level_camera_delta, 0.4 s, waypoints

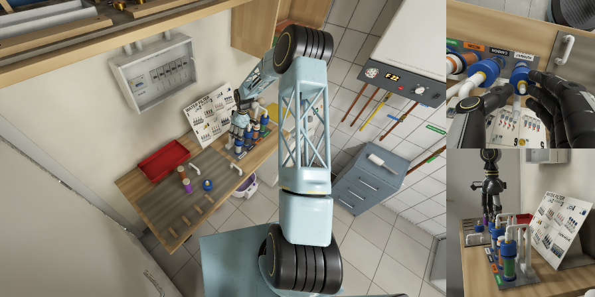R 104 858 796, 1 100 0, -58 0 -81, 22, tips 0 -24 175, 30 21 178, 0 22 178, -30 21 178. Camera 1045, 0 78 62, 100 0 0

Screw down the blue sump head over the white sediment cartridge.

R501500500500501500490t500504501i500494500m500493500r500495500
